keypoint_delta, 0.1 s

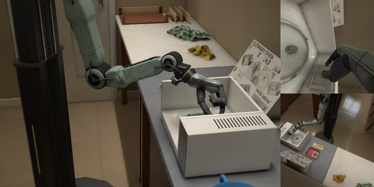R 287 706 1216, 19 72 -67, 98 -12 15, 9, tips 20 36 148, 21 76 150, 8 53 89, -14 48 80. Base. Camera 821, 0 45 89, 100 0 0

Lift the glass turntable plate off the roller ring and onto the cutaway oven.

R500500500495500500504499501t499495502i500507502m500500504r500500500 B500500500
